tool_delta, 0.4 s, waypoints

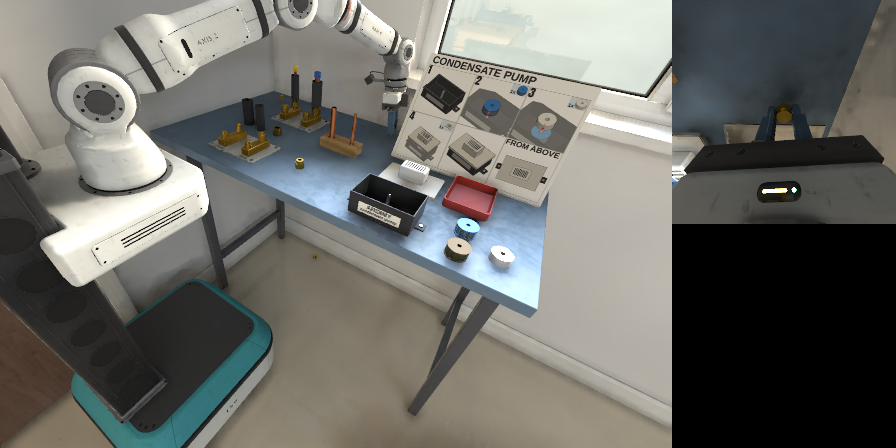R 222 385 961, 13 99 -6, 42 0 91, 22. Camera 1222, 6 64 76, 100 -9 0

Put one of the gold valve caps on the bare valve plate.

R533471407500500501497
